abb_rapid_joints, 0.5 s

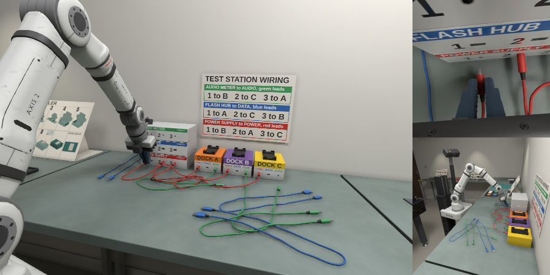R joints -15 27 105 -5 21 9, 655 157 39, 44 9 -89, 19 -98 0, 10. Torso joints 400. Base. Camera -42 -416 324, 90 39 -20, 40 -92 4
MoveAbsJ [-15.4,27.1,105.1,-5.4,21.5,9.3], vmax, fine, tool0;
g_MoveTo 9.5;
Set_torso [400.2];
Set_base [0.0,0.0,0.0];

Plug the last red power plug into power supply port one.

MoveAbsJ [-15.6,27.6,104.6,-7.3,21.5,12.7], vmax, fine, tool0;
g_MoveTo 0.0;
Set_base [-0.1,0.0,0.0];
